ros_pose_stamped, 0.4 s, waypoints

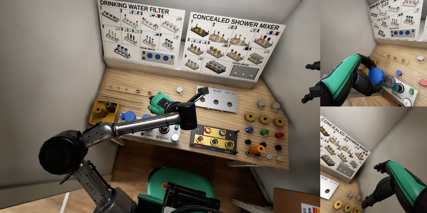R 585 -208 465, 21 0 -98, 98 0 21, 96, tips 15 -12 123, 21 106 124, 4 106 125, -13 107 122, -28 104 102. L 420 242 338, 0 0 -100, -49 -87 0, 48, tips 15 -15 124, 24 -77 125, 6 -78 125, -10 -43 56, -22 -42 51. Base. Camera 204 191 1023, 30 9 -95, 25 -97 -1
right_pose: {position: {x: 0.5852, y: -0.2084, z: 0.4651}, orientation: {x: 0.703, y: 0.703, z: 0.072, w: 0.074}}
right_gripper: {position: 0.0960}
right_thumb: {thumb_x: 0.0150, thumb_y: -0.0120, thumb_z: 0.1231}
right_index: {index_x: 0.0211, index_y: 0.1057, index_z: 0.1242}
right_middle: {middle_x: 0.0040, middle_y: 0.1062, middle_z: 0.1253}
right_ring: {ring_x: -0.0125, ring_y: 0.1067, ring_z: 0.1216}
right_little: {little_x: -0.0282, little_y: 0.1044, little_z: 0.1022}
left_pose: {position: {x: 0.4196, y: 0.2424, z: 0.3381}, orientation: {x: -0.967, y: 0.253, z: -0.001, w: 0.001}}
left_gripper: {position: 0.0476}
left_thumb: {thumb_x: 0.0153, thumb_y: -0.0147, thumb_z: 0.1244}
left_index: {index_x: 0.0239, index_y: -0.0770, index_z: 0.1253}
left_middle: {middle_x: 0.0061, middle_y: -0.0777, middle_z: 0.1252}
left_ring: {ring_x: -0.0098, ring_y: -0.0430, ring_z: 0.0557}
left_little: {little_x: -0.0219, little_y: -0.0420, little_z: 0.0509}
base: {forward: 0.0000, left: 0.0000, turn_left: 0.000}

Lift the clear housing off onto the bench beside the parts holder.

right_pose: {position: {x: 0.5852, y: -0.2078, z: 0.4654}, orientation: {x: 0.703, y: 0.703, z: 0.072, w: 0.074}}
left_pose: {position: {x: 0.4781, y: 0.2986, z: 0.3164}, orientation: {x: -0.929, y: 0.370, z: 0.002, w: 0.000}}
left_gripper: {position: 0.0328}
left_thumb: {thumb_x: 0.0193, thumb_y: -0.0547, thumb_z: 0.1124}
left_index: {index_x: 0.0216, index_y: -0.0588, index_z: 0.1214}
left_middle: {middle_x: 0.0057, middle_y: -0.0583, middle_z: 0.1198}
left_ring: {ring_x: -0.0099, ring_y: -0.0433, ring_z: 0.0555}
left_little: {little_x: -0.0214, little_y: -0.0414, little_z: 0.0510}
base: {forward: -0.0001, left: 0.0000, turn_left: 0.000}
